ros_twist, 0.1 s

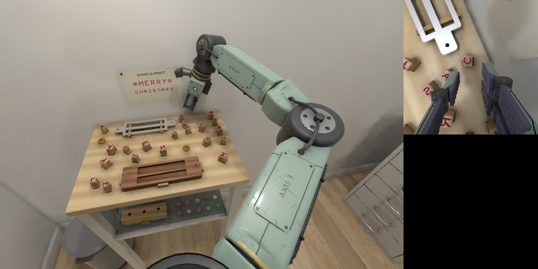R 825 -75 66, 14 32 -94, 92 -40 0, 30. Base. Camera 238 -16 475, 72 -14 -68, -19 -98 0

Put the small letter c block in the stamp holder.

twist: {linear: {x: 0.013, y: 0.072, z: -0.024}, angular: {x: 0.00, y: 0.01, z: -0.03}}
gripper: {position: 0.025}
cmd_vel: {linear: {x: 0.000, y: 0.000}, angular: {z: 0.00}}
